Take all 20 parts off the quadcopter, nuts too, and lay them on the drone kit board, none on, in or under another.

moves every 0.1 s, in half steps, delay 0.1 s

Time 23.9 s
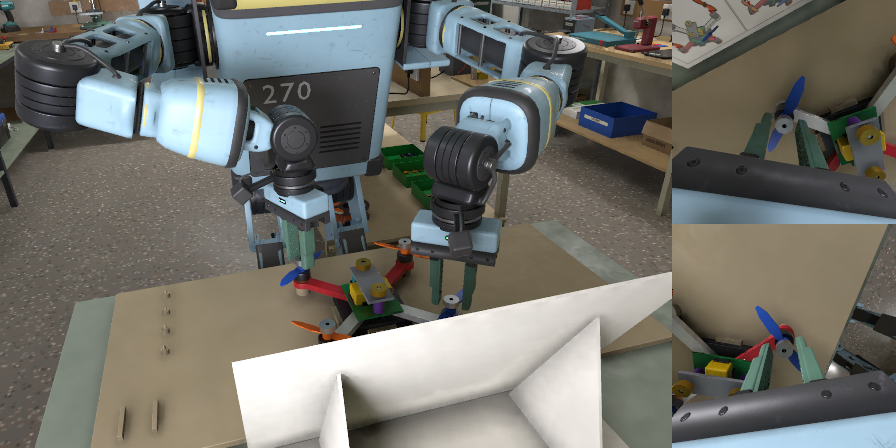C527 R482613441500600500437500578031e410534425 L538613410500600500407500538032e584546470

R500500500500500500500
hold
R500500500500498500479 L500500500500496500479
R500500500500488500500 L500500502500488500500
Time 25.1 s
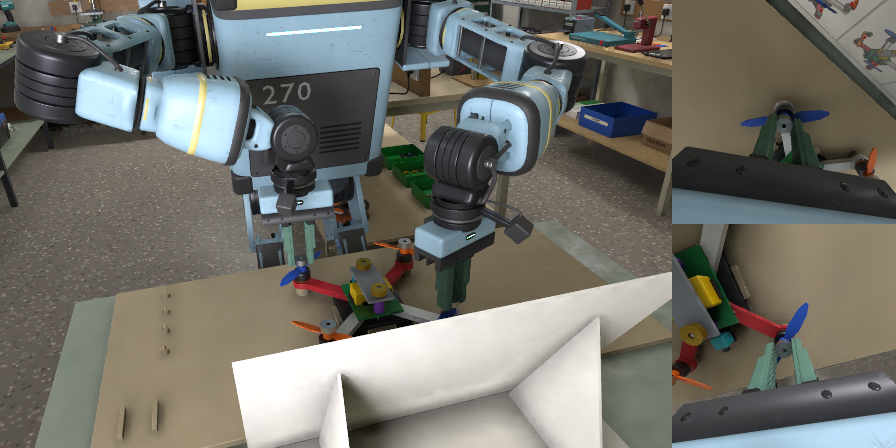C527 R482613441500600500408500462020e411530425 L538613410500600500437500422020e584548471

R499498502500388502500 L500500500500388500500e498506500
R498498500500390500500 L500500500500390500500
R498500499500390500500e504486501 L500500500500390500500
R498498499500390500500 L502500500500390500500
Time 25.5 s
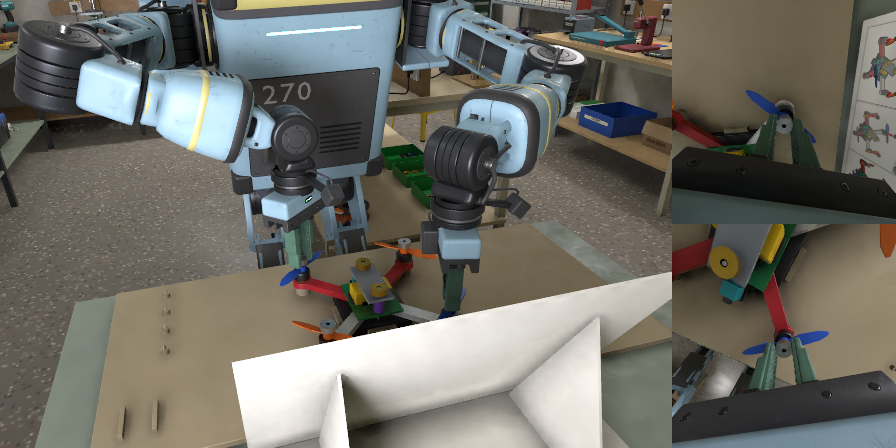C527 R482613441500600500467500406020e412528425 L537613410500600500516500401020e584550471

R500498500500390500500 L502500500500390500500
R500498500500390500500e508486500 L502500500500388500500e500506500
R500498500500388500500 L500500500500388500500
R500498500500388500500 L500500500500390500500
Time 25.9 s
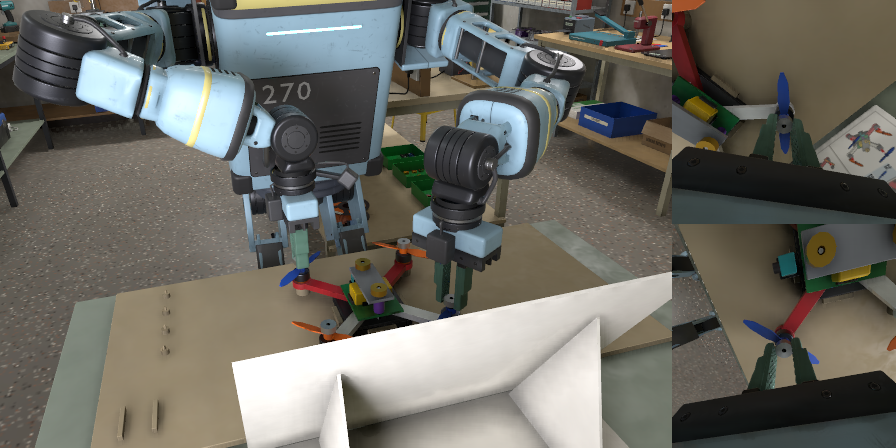C527 R482613441500600500548500412020e414525425 L537613410500600500584500446020e584552472

R500498500500390500500e504488501 L500500500500390500500
R500498500500390500500 L500500500500390500500
R500498500500390500500 L500498500500390500500e498506500
R500498500500390500500 L498498500500390500500
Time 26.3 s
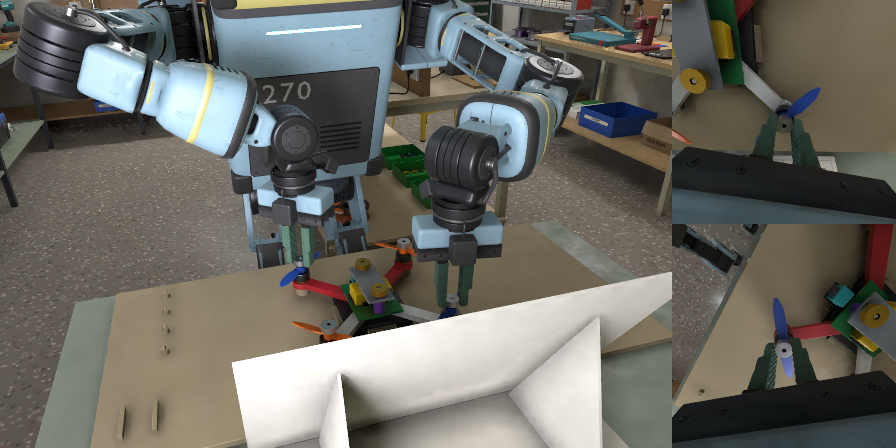C527 R482613441500600500597500477020e414523425 L538613410500600500596500527020e583555472

R500498498500390500500e504488501 L498498500500390500500
R500498500500390500500 L498498500500390500500
R502498500500390500500 L498498500500390500500
R502498500500390500500e506490500 L498498500500390500500e499512502
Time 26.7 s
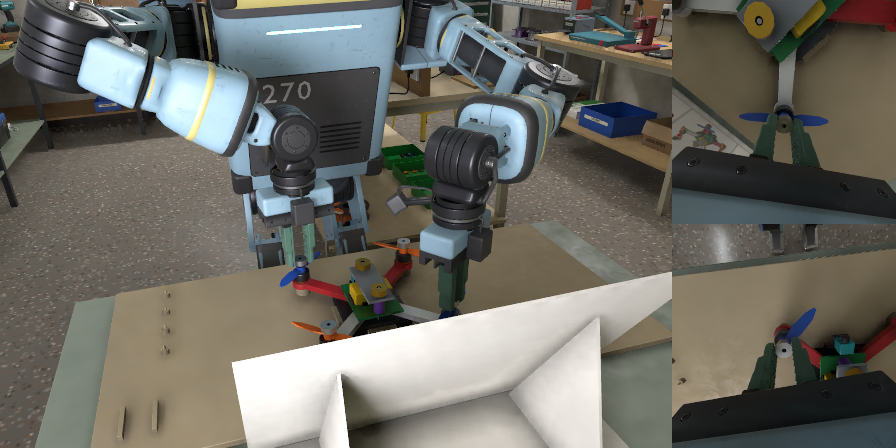C527 R482613441500600500582500557020e415522425 L538613410500600500545500589020e582558473

R502498500500390500500 L498498500500390500500
R502498500500390500500 L498498500500390500500
R501498498500398498515e502490501 L498498500500398500515e497512503
R501498498500446498510 L498500500500448500512
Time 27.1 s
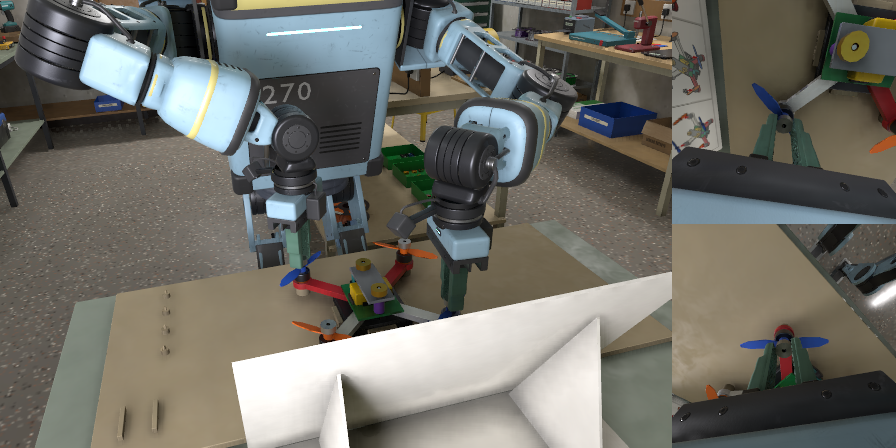C527 R482613441500600500516500599027e416520425 L538612410500600500466500594027e581561473

R500500500500504500500 L500502502500506500500
R498502500500558500500 L502502501500558500500
R498502500500594500500 L502500500500594500500
R500500502500608500500e498506500 L500500498500608500500e505480497
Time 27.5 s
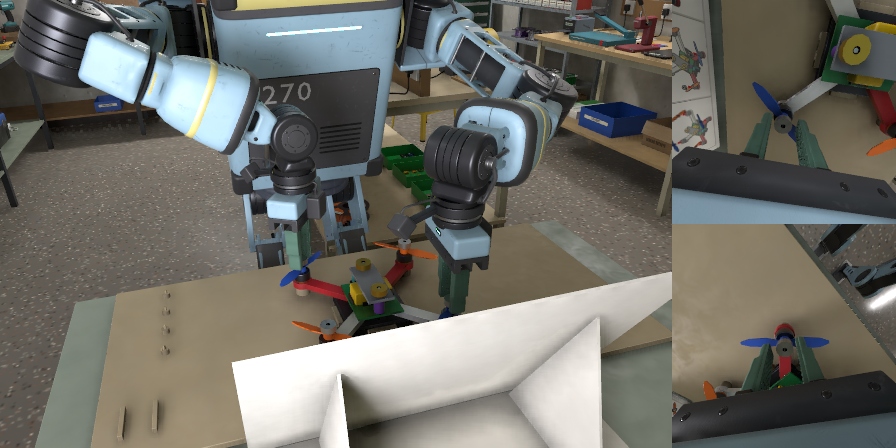C527 R482613441500600500548500588030e415521425 L538613410500600500500500600032e582560473

R500500500500610500500 L500500498500610500500
R500500500500612500500 L502498500500610500500
R498502500500610500500e496506499 L500502502502610500500
R500500502500610500500 L500500500500610500500
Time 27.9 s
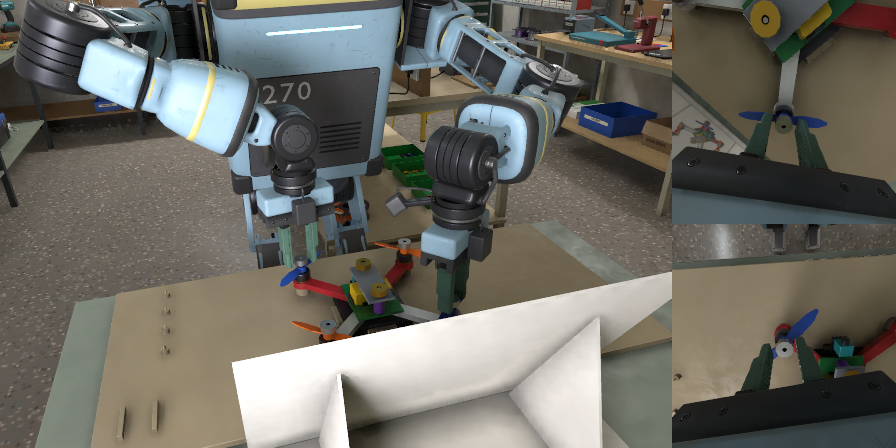C527 R482613441500600499597500523030e415522425 L538613410500600500574500567032e583556472

R500498502500610500500 L500500500500610500500e503484497
R500500500500610498500 L500500500500610500500
R500500498500610498500e498506500 L500498498500610500500
R500502500500612500500 L498500500502610500500
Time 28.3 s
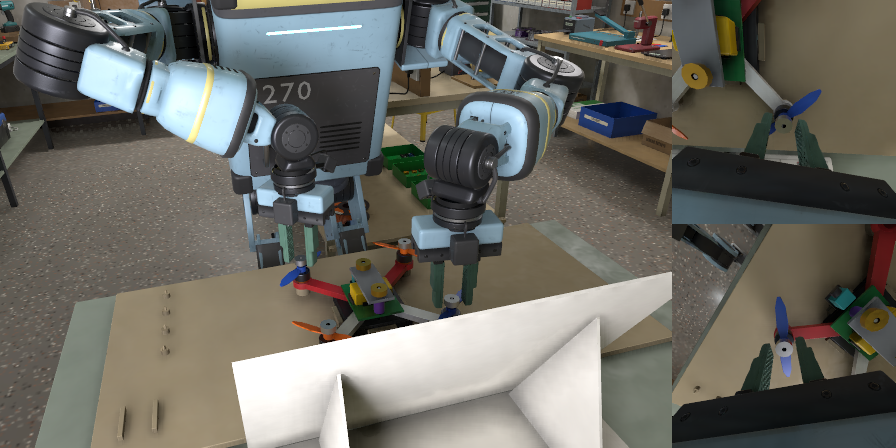C527 R482613441500600500582500443030e414524425 L537613410500600500599500490032e583554472

R502500500500610500500 L500500500500610500500
R500500500500610500500e494508500 L500498500500610500500e503484497
R500498500500610500500 L500498500500610500500
R500498500500610500500 L500498498500612500500
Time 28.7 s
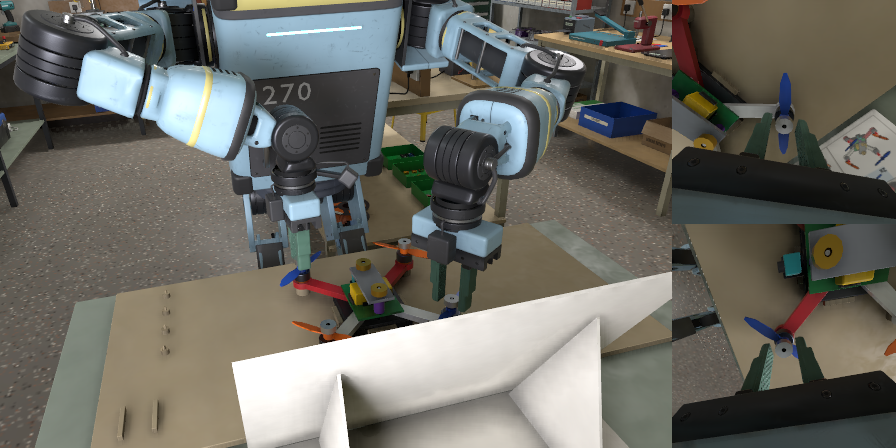C527 R482612441500600500513500401030e413526425 L537612410500600500559500419032e584551471

R500500500500610500500e492510500 L500500500500610500500
R500502500500610500500 L500500500500610500500
R500500500500610500500e496508501 L502500500500610500500e501486498
R500500500500612500500 L502500500500610500500
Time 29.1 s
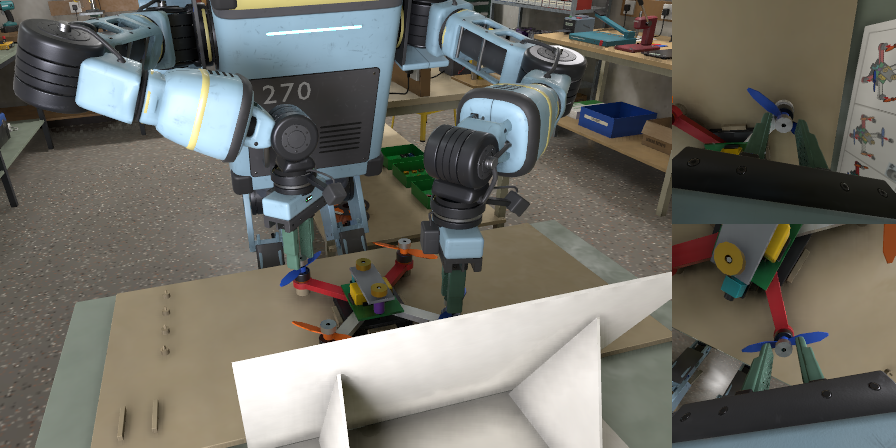C527 R482613441500600500435500424030e412529425 L538613410500600500479500402032e584549471

R500500500498610500500 L500498500500610500500
R500502500500610500500e498510500 L500500500500610500500
R500500500500610500500 L500500500500612500500
R500500500500610500500 L500500500500610500500e501490498
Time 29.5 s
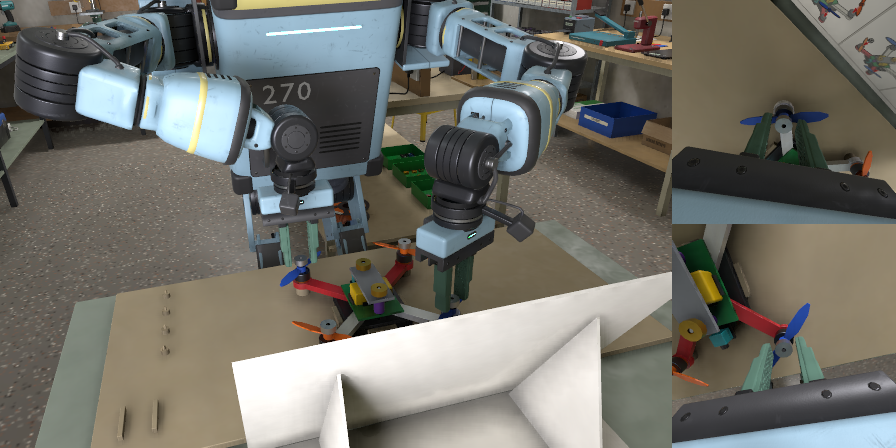C527 R482613441500600500400500497030e411531425 L538612410500600500413500450032e584548471

R500500500500602500479 L500500500500600500479
R498500500500552500500
R500500502500494500500 L500498500500494500500
R500500502500442500500e506486500 L500498500500442500500
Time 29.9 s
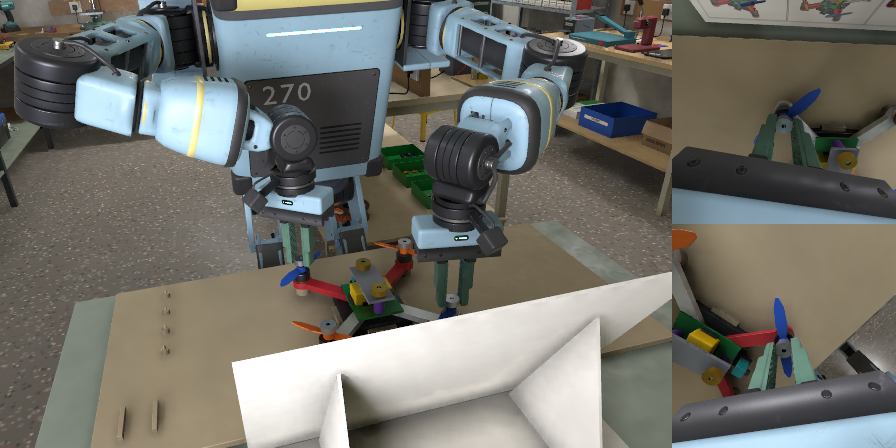C527 R482613441500600500407500536019e410533425 L538612410500600501401500487020e584547470

R499500502500406500500 L500498500498406500500
R500500502500390500500 L500500500498392500500
R500500500500390500500e508486498 L500500502500390500500e500504500
R500500500500390500500 L500500502500388500500
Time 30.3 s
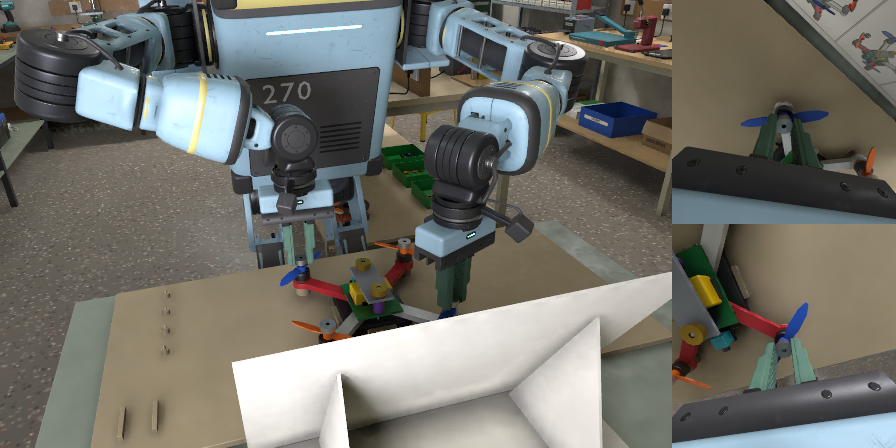C527 R482613441500600500412500452019e412530425 L538612410500600500446500416020e584548471

R502500500500390500500 L500500502500390500500
R502502500500388500500e508488500 L500500500500390500500
R502502500500390500500 L500500500500390500500
R501502498500390500500 L500500500500390502500e500504500
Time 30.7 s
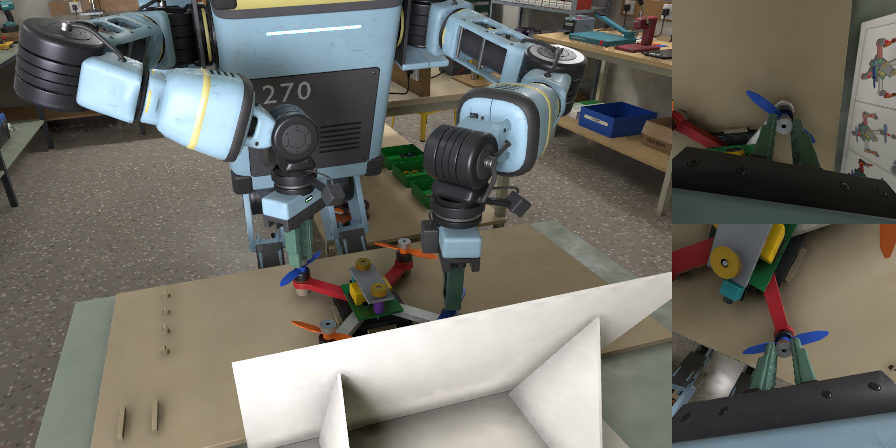C527 R482613441499600500467500406019e413527425 L538612410500600499516499401020e584550471

R500502498500390500500 L500500498500390502500
R500502498500390500500e504488499 L500500498500390500500
R500502498500390500500 L500500498500390500500
R500502498500390500500 L500500498500390500500
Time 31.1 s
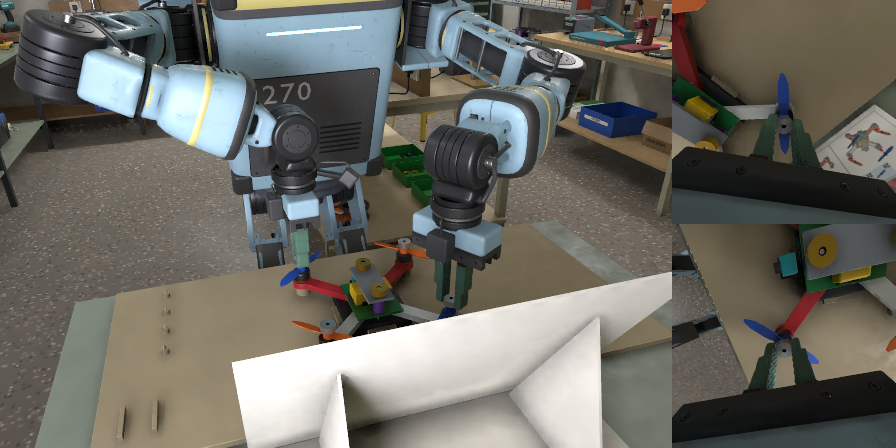C527 R482613441500600500548500412019e414525425 L538612410500600500584500446020e584552471

R500502498500388500500e504488501 L500500498500388500500e496506501
R499502496500390500500 L500500498498390500500
R499502496500390500500 L500502498500390500500
R499502496500390500500e504492501 L500502498500388500500
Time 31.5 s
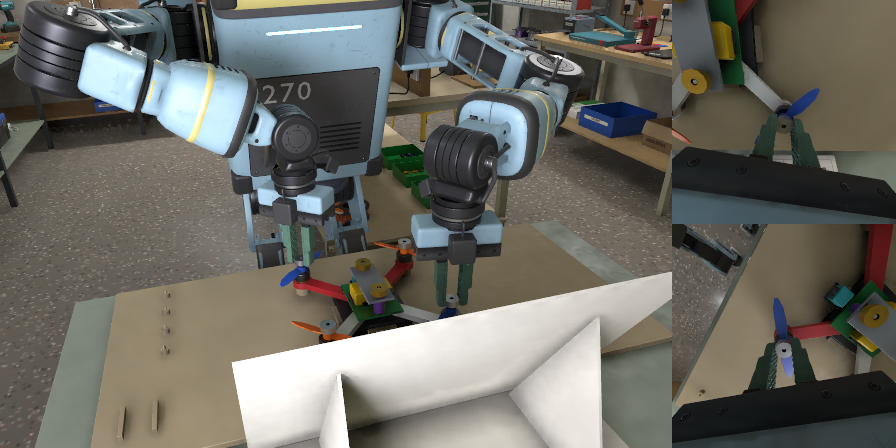C527 R482613441500600500597500477019e414523425 L537612410500600500596500526020e583554472

R500502498500390500500 L500502498500390500500
R500500498500388500500 L500502498498390500500e500510502
R500500498500390500500e506490500 L500502500498390500500
R501500498500390500500 L500500500500390500500
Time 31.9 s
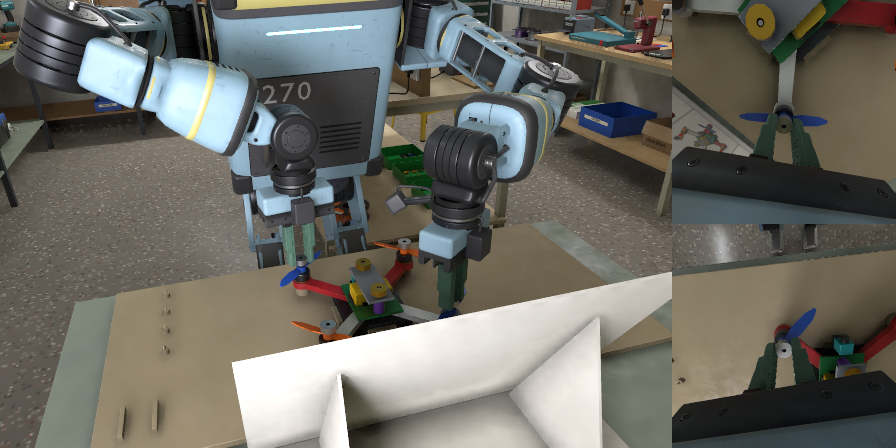C527 R482612441500600500582500557019e415521425 L537612410500600500545500589020e582557472

R501500498500390500500 L500500500500390500500
R502500500500390500500e506492500 L500500500500390500500
R502500500500398500500 L500500502500398500500
R502500500500436500500 L500500502500436500500
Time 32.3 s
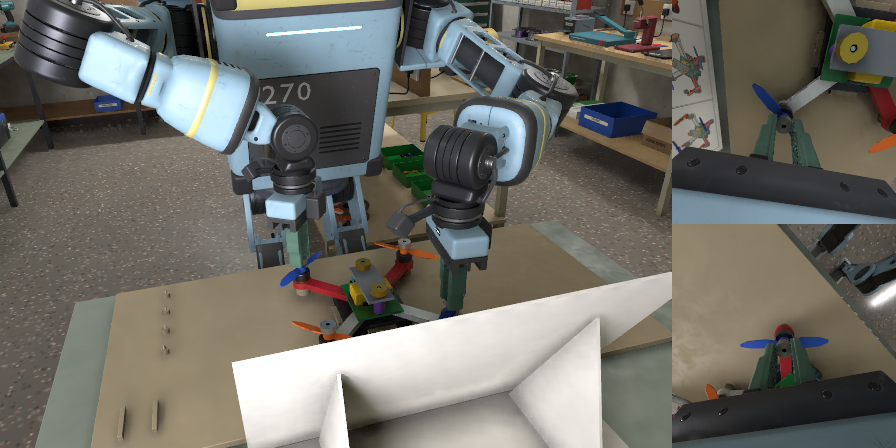C527 R482612441500600500516500599019e416520425 L538612410500600500466500594020e581561473

R502500500500476500500 L500500502500476500500
Le502494500
hold
hold
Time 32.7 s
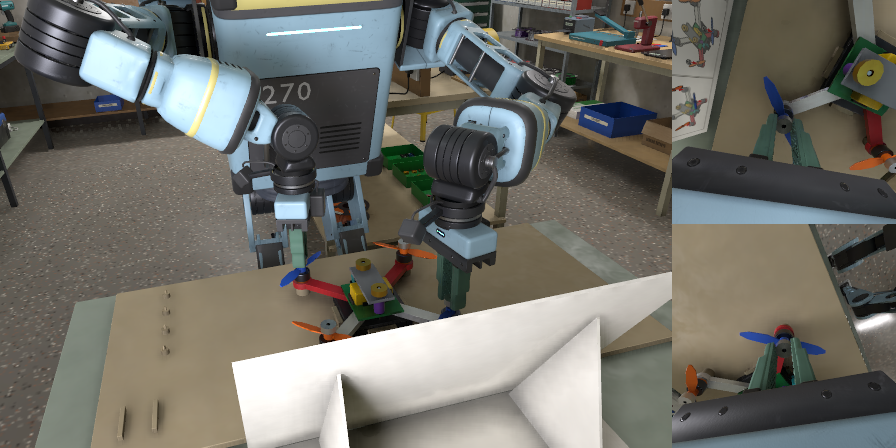C527 R482612441500600500505500600019e416520426 L538612410500600500456500590020e581560473

R502500500500512498515 L500500500500512500515
R502500500500530498512 L500500500500530500512
R500500502500564500500e500502500 L500500500500564500500
R500500500500594500500 L500500500500594500500
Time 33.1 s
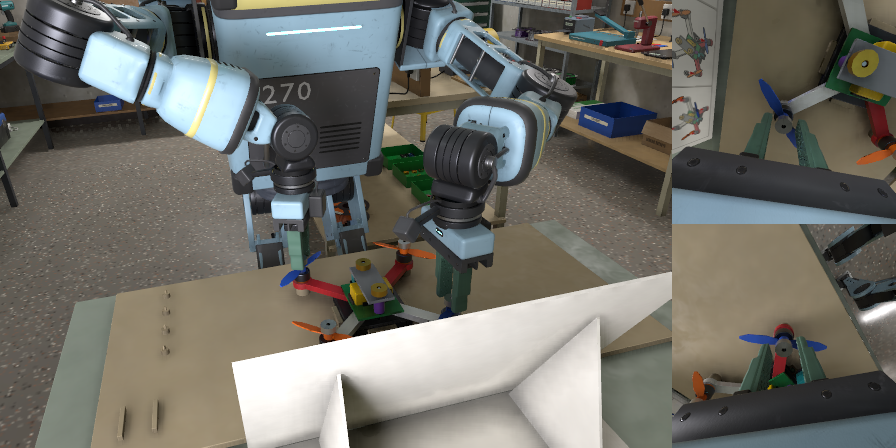C527 R482612441500600500530500596031e416520425 L537612410500600500481500598032e582560473

R500500500500608500500 L502500500500606500500
R500500500500612500500e498506499 L501500498500610500500e505482497
R498500500500610500500 L500500498500610500500
R500500502500610500500 L500500500500610500500
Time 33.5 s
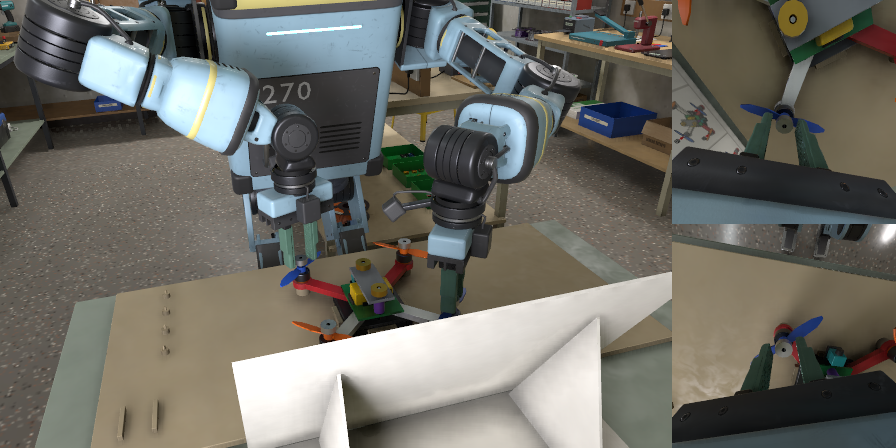C527 R482612441500600499590500543031e415522425 L538612409500600500558500581032e582556472

R500502502500610500500e498508499 L500502500500610500500
R500500500500612500500 L500500500500612500500
R500500500500610500500e496506499 L500498500502610500500e503482495
R500502498500610498500 L498498500500610500500
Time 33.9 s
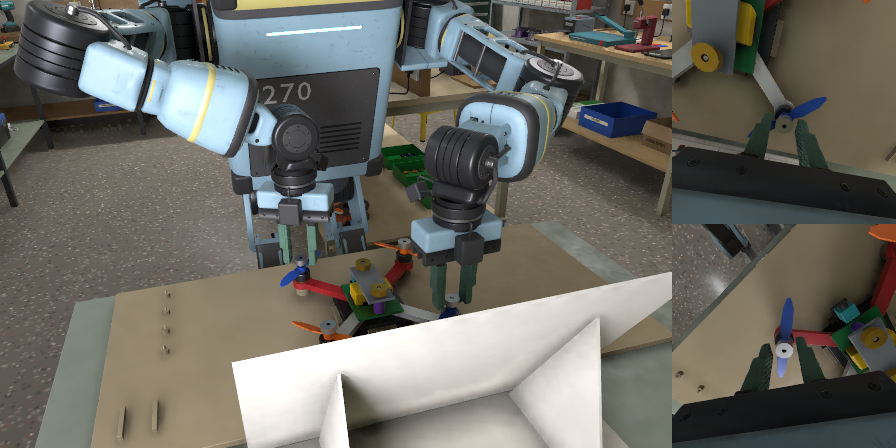C527 R482613441499600500592500462031e415524425 L538612410500600500599500511032e583554472

R500502498500610498500e496508501 L498500500500610500500
R500500500500610500500 L500500500500610500500
R500498500500610500500 L500498498500610500500
R500500500500612500500e496510499 L500502500500612500500e501488496
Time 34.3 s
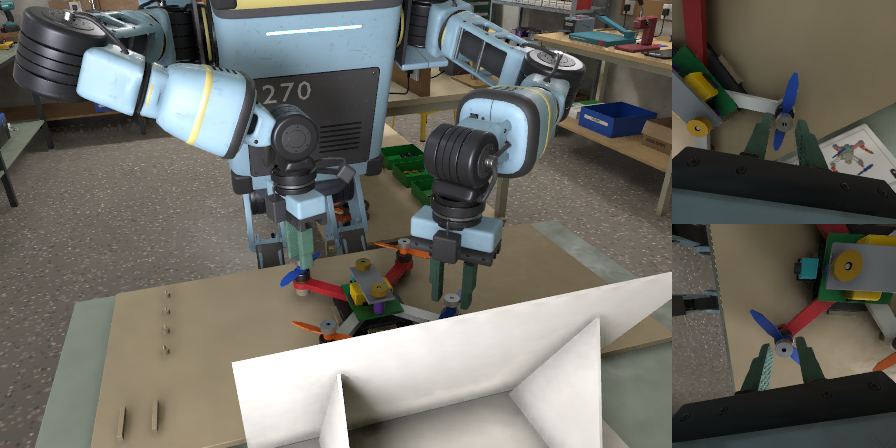C527 R482613441500600500534500406031e413526425 L537612410500600500575500434032e583552471

R500500500500612500500 L500500500500612500500
R502500500500610500500 L502498500500610500500
R500500500500610500500e498508500 L502500500500610500500
R500500500500610500500 L502500500500610498500
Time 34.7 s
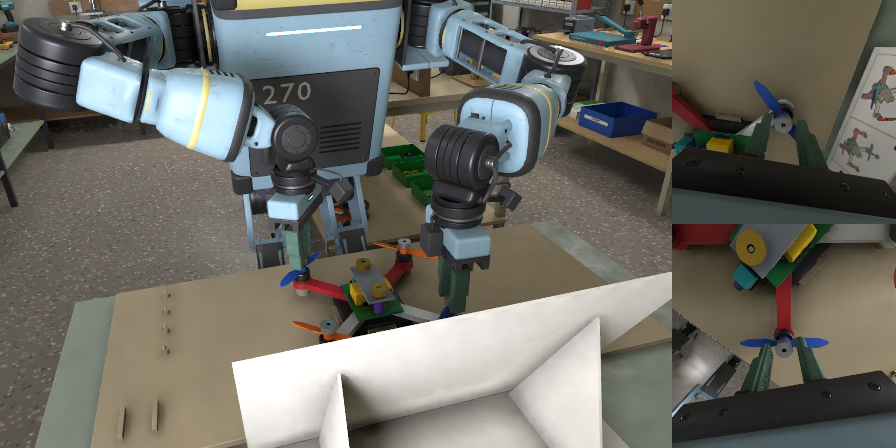C527 R482613441500600500452500412031e412528425 L538612410499600500500500400032e584549471

R500498500500610500500 L500500500500610498500
R498500500500610500500e496508499 L500500500500610500500e501488498
R500500500498610500500 L500500500500610500500
R500498500498610500500 L500500500500610500500
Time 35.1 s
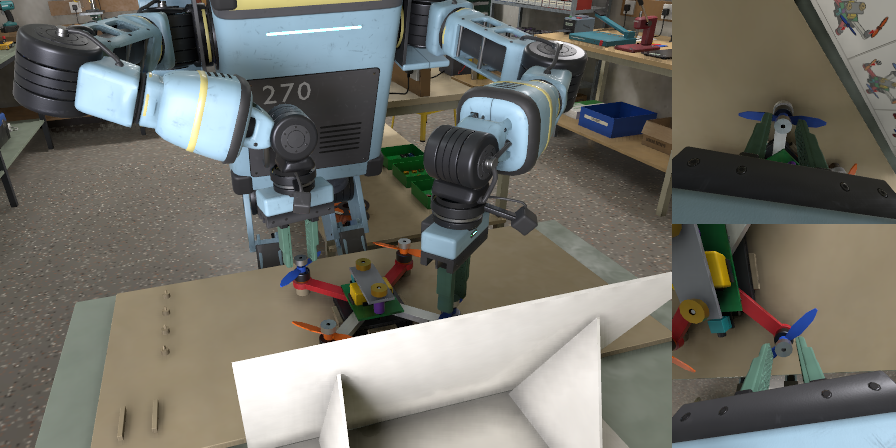C527 R482612441500600500403500477031e411530425 L538612409500600500426500433032e584547470

R500500500500610500500e496514501 L499500502500610500500
R500502500500610500500 L500500500500610500500
R500500500500610500500e496510501 L500500500500610500500e500490498
R500500500500600500479 L500500500500600500479
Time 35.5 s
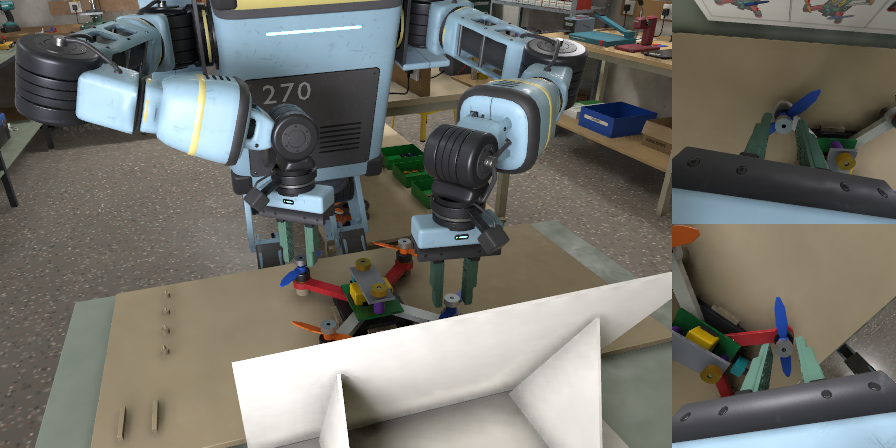C527 R482612441500600500418500557031e410533425 L538612410500600500401500510032e584546470

hold
R500500500500496500500 L500500502500494500500
R500498500500442500500e502488500 L500502500500442500500
R500498500500406500500 L500502500500406500500
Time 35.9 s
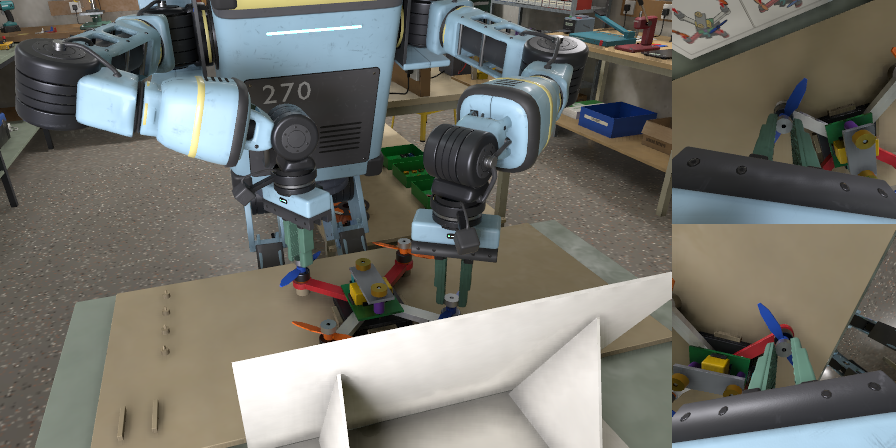C527 R482612441500600500420500560019e410533425 L538612410500600500401500514020e584546470

R500498502500392500500 L500502500500392500500e500504500
R500498502500390500500e506484499 L500502500500390502500
R500500500500388500500 L500502500500390500500
R500500500500390500500 L500502500500390500500
